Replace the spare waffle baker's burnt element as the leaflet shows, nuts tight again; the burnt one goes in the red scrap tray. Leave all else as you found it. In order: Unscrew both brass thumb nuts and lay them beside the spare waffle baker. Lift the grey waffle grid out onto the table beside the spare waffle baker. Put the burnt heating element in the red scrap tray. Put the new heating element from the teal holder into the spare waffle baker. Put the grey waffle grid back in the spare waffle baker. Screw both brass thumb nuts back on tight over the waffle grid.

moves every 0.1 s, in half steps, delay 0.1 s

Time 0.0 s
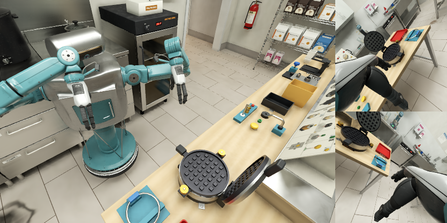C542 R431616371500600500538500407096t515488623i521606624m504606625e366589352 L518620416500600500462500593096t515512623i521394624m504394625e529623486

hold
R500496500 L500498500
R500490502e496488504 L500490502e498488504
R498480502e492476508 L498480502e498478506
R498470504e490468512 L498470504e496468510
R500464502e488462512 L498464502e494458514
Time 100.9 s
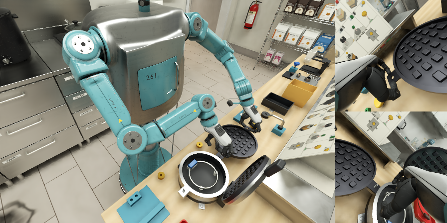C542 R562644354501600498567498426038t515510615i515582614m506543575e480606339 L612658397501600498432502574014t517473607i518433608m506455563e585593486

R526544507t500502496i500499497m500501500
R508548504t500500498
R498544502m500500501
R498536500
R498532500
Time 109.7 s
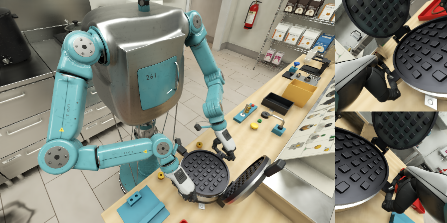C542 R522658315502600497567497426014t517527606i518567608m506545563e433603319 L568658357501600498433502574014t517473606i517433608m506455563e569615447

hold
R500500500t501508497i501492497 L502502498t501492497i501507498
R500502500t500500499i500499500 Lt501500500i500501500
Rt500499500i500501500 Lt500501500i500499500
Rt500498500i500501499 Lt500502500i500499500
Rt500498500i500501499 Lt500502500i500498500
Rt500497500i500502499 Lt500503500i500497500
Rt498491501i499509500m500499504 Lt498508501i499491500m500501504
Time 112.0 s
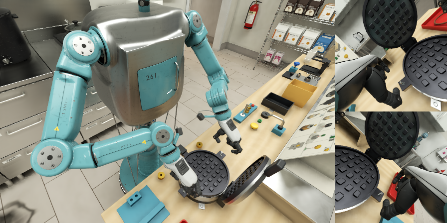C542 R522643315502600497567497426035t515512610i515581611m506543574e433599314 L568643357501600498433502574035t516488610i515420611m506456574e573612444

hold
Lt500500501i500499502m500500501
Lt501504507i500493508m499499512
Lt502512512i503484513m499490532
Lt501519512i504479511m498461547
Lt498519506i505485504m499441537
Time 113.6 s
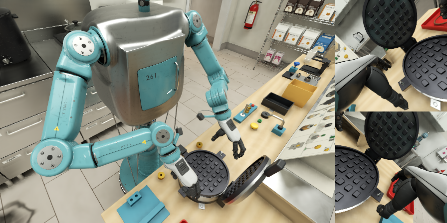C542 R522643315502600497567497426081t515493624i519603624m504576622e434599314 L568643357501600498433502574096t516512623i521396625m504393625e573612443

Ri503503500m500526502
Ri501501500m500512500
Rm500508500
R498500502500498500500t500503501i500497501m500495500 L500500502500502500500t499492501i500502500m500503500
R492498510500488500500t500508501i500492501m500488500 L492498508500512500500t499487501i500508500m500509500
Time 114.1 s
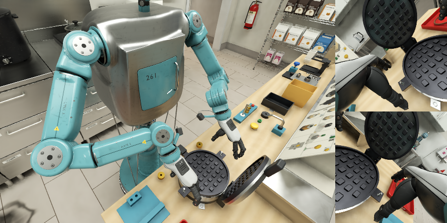C542 R522643315502600497567497426096t515488623i521605625m504604625e433598314 L568643357501600498433502574096t515510623i521397625m504394625e573612444

R484498518500474498500t500511501i500488501m500488500 L484498516498524498500t500484501i500510500m500512500
R475496529500460498500t500512500m500488500 L477496527498540498500t500487500i500508499m500512500
R467496537500450498500t500512500i500495498m500488500 L471496535498550500500t500487500i500509499m500512500
R465494541500444498500t500512500i500494499m500488500 L467494539498556500500t500493500i500512500m500512500
R467494541500442498500t500514500i500490500m500494500 L465494539498558500500t500492500i500513500m500512500
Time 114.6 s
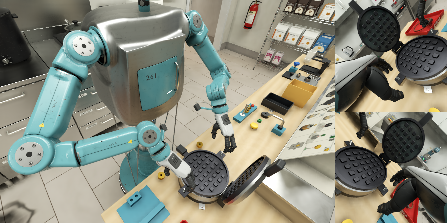C542 R515642323504600498590495456066t515506624i521590625m504584625e421592312 L562642364502600496465504593062t515489624i521414625m504412625e579609455

R467494539500442498500t500505500i500488500m500495500e456448487 L465494539496558500500t500493500i500503500m500501500
R465498539500442498500t500504500i500495500m500496500 L465496539496558500500t501477497i500510499m500504499
R465508541502442498500t500503500i500495500 L465510541498558502500t500498500i500502500m500504500
R467522541502446498500t500505500m500499500 L467524539498554502500t501490498i500511499m500508499
R473540533500462500500t501518498i500488499m500495499 L473544533500540500500t499510501i500498500m500503500
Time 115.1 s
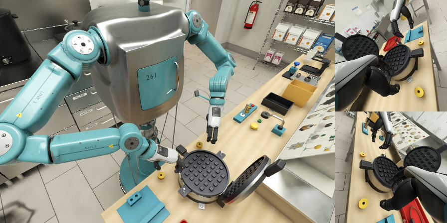C542 R506643334507600500599493508048t515515624i521579626m504578625e411581310 L552643374499600493517507598039t515477624i521425625m504421625e586600468

R481556524500476500500t500501500i500498500m500499500 L481556524500524500500t500507501
R484556516502486500500i500502500m500501500 L486556516500514502500i500495501
R488544510500492500500i500505500 L490546512500508502500
R494524506500496500500 L494526506500504500500
R498508502
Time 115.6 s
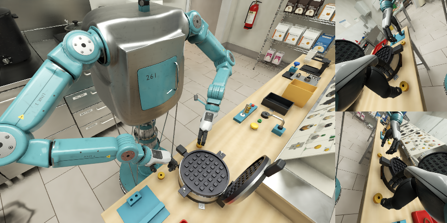C542 R502655338507600501598493521046t515517624i521577625m504578625e411584312 L548655378498600493530507595047t515484625i521422626m504422625e584601471

L498502500
R500500500
R500502500 L500502500
R500510500 L502508498
R498516498 L502514498
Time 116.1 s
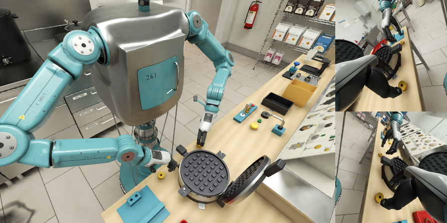C542 R502656338507600501598493521047t515516624i521578625m504578625e411584312 L548656378498600493530507595047t515484625i521422626m504422625e584601471

R498520498 L500518498
R496520500500500502500 L500518500
R498522500 L500520500
R498522498 L502522500
R500524498 L502524500
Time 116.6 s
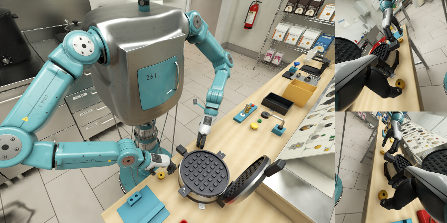C542 R502662338506600502598494521047t515516624i521578625m504578625e412586313 L549661378498600493530507595047t515484625i521422626m504422625e583603471

R500524500 L502524500
R500524500 L500522500
R498522500 L498520500
R498514500 L498514500
hold
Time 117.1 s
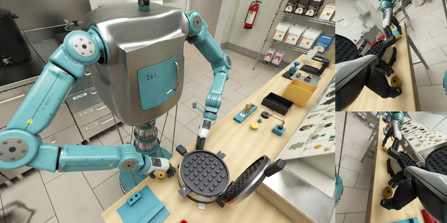C542 R501667338506600501598494521047t515516624i521578625m504578625e413589314 L549667378498600493530507595047t515484625i521422626m504422625e581605470

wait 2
Rt500507500i500495500m500495500 Lt500493500i500506500m500505501
Rt500512500i500489500m500489500 Lt500487500i500512500m500510501
Rt500512500i500488500m500488500 Li500513500m500512500
Rt500504500i500498500m500499500 Lt500494499i500504499m500502499
Rt501519495i500489497m500495498 Lt502479493i500514495m500506497
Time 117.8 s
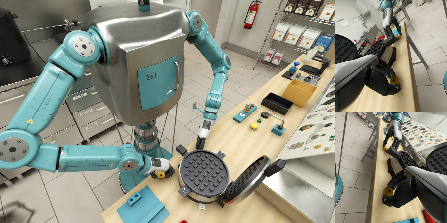C542 R501667338506600501598494521026t515527625i521568625m504567625e413589314 L549667378498600493530507595026t515474625i521433626m504432625e581605470

Rt504535485i499478492m500490496 Lt504463484i499524490m500511495
Rt506544476i499469487m501484494 Lt506457478i499531487m500515495
Rt506541477i499469486 Lt506458477i499531486m501514494
Rt506540479i499468486m501486495 Lt505460479i499530487m501514495
Rt505536482i500472489m500487495 Lt504466484i501526490m501511496
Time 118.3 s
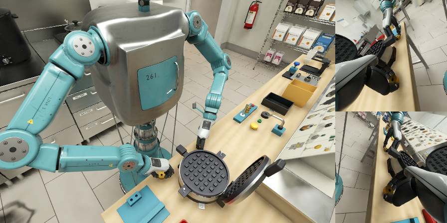C542 R501667338506600501598494521020t515532623i520568625m504566624e413589314 L549667378498600493530507595021t516469623i519434625m504434624e581605470

Rt504529487i499476492m500490497 Lt502473489i500520493m500509497
Rt503523491i497481494m500493498 Lt502480493i496513496m500508498
Rt504516495i495486496m501496499 Lt503484495i495510497m500506498
R500486500500496500500t503510497i498490497m501497499 L500486500500496500500t503488497i498508498m501505499e506494500
R502462500500490500500t502508498i498491498m501498500 L500462500500492500500t503490497i499507498m501504498
